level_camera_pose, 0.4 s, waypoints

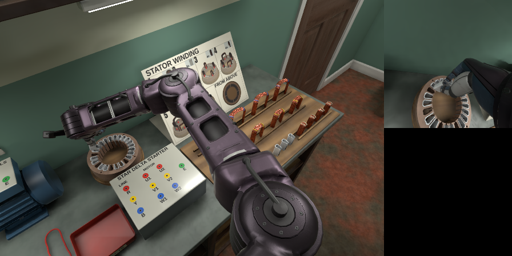R -346 540 448, -19 98 -3, -15 0 99, 2, tips 12 28 105, 13 48 106, 6 37 56, -8 35 49, -18 34 45. Base. Camera 674, -3 74 67, 100 4 0
R413635362481598497485500599002t500500500i500500500m500500500r500500500l500500500 B500500500

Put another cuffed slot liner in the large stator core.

R411641362475597497486500599000t501507498i501493498m500500501
